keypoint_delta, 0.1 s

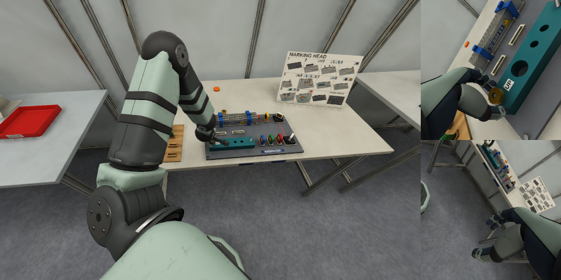R 543 472 -182, 0 100 0, -25 0 97, 51, tips 12 8 104, 20 71 105, 5 71 105, -8 34 56. L 6 593 459, 0 100 0, -15 0 -99, 41, tips 13 -13 104, 20 -66 105, 5 -66 105, -8 -34 55. Base. Head 40 52. Camera 654, 0 78 62, 100 0 0

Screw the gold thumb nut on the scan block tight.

R500500500502500495500500504t500499500i500500500m500500500r500500500 L501501501525500505476500493t500499500i500500500m500500500r500500499 B500500500
